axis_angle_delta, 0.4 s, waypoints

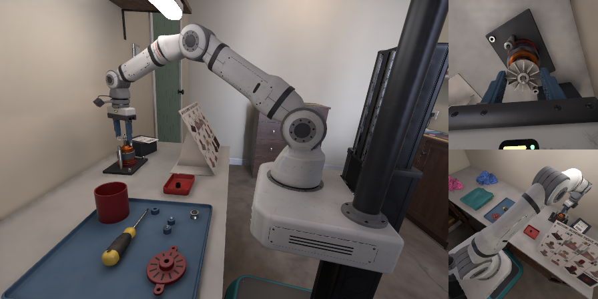R 741 -122 919, 0 0 -100, 98 -22 0, 53. Base. Camera 156 613 1164, 19 -93 -31, -97 -22 6

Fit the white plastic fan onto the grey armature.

position: -0.1 0.0 -1.0; gripper: 4.8
